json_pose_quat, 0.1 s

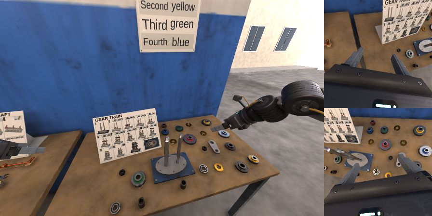R 508 -398 1100, 59 26 -77, 41 -91 0, 110. L 509 412 1116, 59 -26 -77, -40 -92 0, 80. Base. Head -11 30. Camera 139 -18 1451, 85 -17 -50, -20 -98 0
{"right": {"position": [0.508, -0.398, 1.100], "rotation": [0.069, -0.919, -0.196, -0.336], "gripper": 0.110}, "left": {"position": [0.509, 0.412, 1.116], "rotation": [0.071, 0.920, -0.192, 0.333], "gripper": 0.080}, "base": [0.000, 0.000, 0.000], "head": [-0.199, 0.522]}

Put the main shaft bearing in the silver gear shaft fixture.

{"right": {"position": [0.499, -0.388, 1.050], "rotation": [0.070, -0.918, -0.191, -0.341], "gripper": 0.072}}
